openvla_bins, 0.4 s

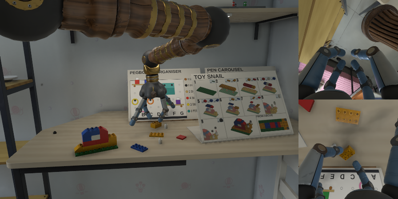R 27 87 1049, 7 96 27, -71 -14 69, 47, tips 0 -33 179, 146 0 158, 0 33 179, -145 0 158. L -798 -77 758, 2 97 23, 99 2 -17, 30, tips 0 25 178, 25 0 178, 0 -25 178, -25 0 178. Camera 374, -2 -97 -23

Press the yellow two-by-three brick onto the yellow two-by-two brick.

127 145 132 128 128 128 61 128 128 128 128 128 128 128 128 128 128 128 128 128 128 128 128 128 128 39 128 128 128 128 128 128 128 128 128 128 128 128
